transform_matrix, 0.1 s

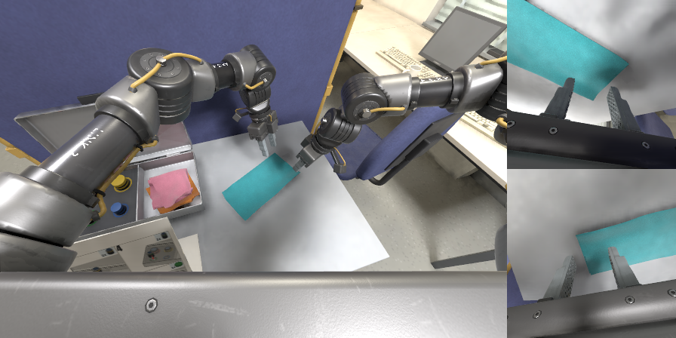R 496 -165 95, 15 21 -97, -66 75 6, 47. L 565 -57 96, -23 -26 -94, 85 -53 -6, 47. Base. Head 0 56. Camera 121 0 623, 56 0 -83, 0 -100 0
right matrix: -0.733 -0.663 0.153 0.496 -0.631 0.746 0.213 -0.165 -0.255 0.059 -0.965 0.095; gripper: 0.047
left matrix: 0.482 0.846 -0.227 0.565 0.809 -0.529 -0.256 -0.057 -0.336 -0.060 -0.940 0.096; gripper: 0.047
base: 0.000 0.000 0.000
head: -0.002 0.981

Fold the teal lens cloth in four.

right matrix: -0.733 -0.663 0.154 0.497 -0.631 0.746 0.213 -0.165 -0.256 0.058 -0.965 0.077
left matrix: 0.482 0.846 -0.227 0.565 0.809 -0.529 -0.255 -0.057 -0.336 -0.061 -0.940 0.078
